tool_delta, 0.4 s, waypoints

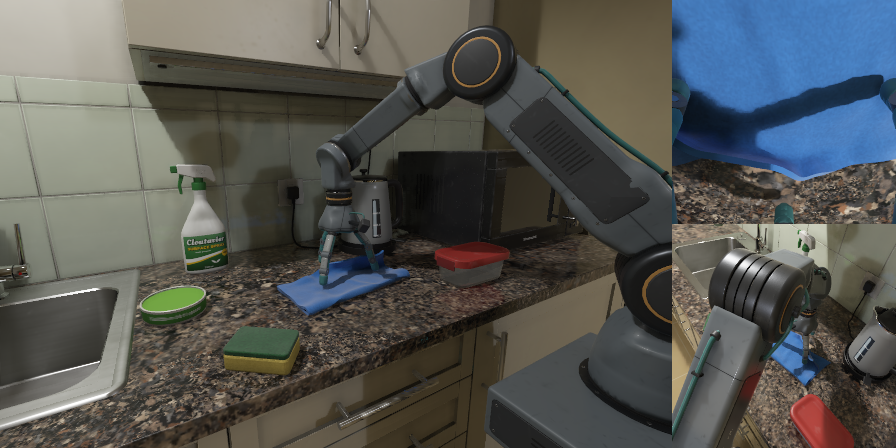R 6 267 714, 0 100 0, -100 0 -7, 142, tips 0 -83 147, 72 42 146, -70 40 147. Camera 297, 0 22 97, 100 2 0

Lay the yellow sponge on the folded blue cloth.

R496502498500499499494t500509500i491495501m507496499
